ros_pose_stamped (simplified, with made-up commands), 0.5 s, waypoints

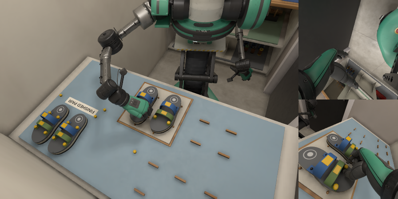R 525 -226 902, -17 3 -99, 15 99 0, 13, tips 15 28 124, 15 66 125, 6 44 72, -10 40 66, -21 39 60. L 12 275 653, -77 -19 -61, -25 -78 57, 96, tips 15 12 123, 21 -106 124, 4 -106 125, -13 -107 122, -28 -104 102. Base. Camera 925 -57 1596, -55 -19 -81, -18 98 -10
right_pose: {position: {x: 0.5254, y: -0.2262, z: 0.9019}, orientation: {x: -0.077, y: -0.993, z: -0.008, w: 0.086}}
right_gripper: {position: 0.0127}
right_thumb: {thumb_x: 0.0153, thumb_y: 0.0275, thumb_z: 0.1243}
right_index: {index_x: 0.0153, index_y: 0.0661, index_z: 0.1252}
right_middle: {middle_x: 0.0061, middle_y: 0.0442, middle_z: 0.0723}
right_ring: {ring_x: -0.0098, ring_y: 0.0402, ring_z: 0.0655}
right_little: {little_x: -0.0209, little_y: 0.0390, little_z: 0.0597}
left_pose: {position: {x: 0.0116, y: 0.2751, z: 0.6526}, orientation: {x: 0.864, y: -0.245, z: -0.382, w: 0.220}}
left_gripper: {position: 0.0960}
left_thumb: {thumb_x: 0.0151, thumb_y: 0.0120, thumb_z: 0.1231}
left_index: {index_x: 0.0211, index_y: -0.1057, index_z: 0.1242}
left_middle: {middle_x: 0.0040, middle_y: -0.1062, middle_z: 0.1253}
left_ring: {ring_x: -0.0125, ring_y: -0.1069, ring_z: 0.1216}
left_little: {little_x: -0.0281, little_y: -0.1044, little_z: 0.1022}
base: {forward: 0.0000, left: 0.0000, turn_left: 0.000}

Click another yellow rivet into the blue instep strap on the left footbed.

right_pose: {position: {x: 0.5283, y: -0.2281, z: 0.9144}, orientation: {x: -0.077, y: -0.993, z: -0.008, w: 0.086}}
right_gripper: {position: 0.0128}
right_thumb: {thumb_x: 0.0154, thumb_y: 0.0273, thumb_z: 0.1243}
right_index: {index_x: 0.0151, index_y: 0.0662, index_z: 0.1251}
right_middle: {middle_x: 0.0062, middle_y: 0.0430, middle_z: 0.0743}
right_ring: {ring_x: -0.0098, ring_y: 0.0400, ring_z: 0.0654}
right_little: {little_x: -0.0209, little_y: 0.0392, little_z: 0.0593}
left_pose: {position: {x: 0.0115, y: 0.2751, z: 0.6526}, orientation: {x: 0.864, y: -0.245, z: -0.382, w: 0.219}}
base: {forward: -0.0001, left: -0.0002, turn_left: 0.000}
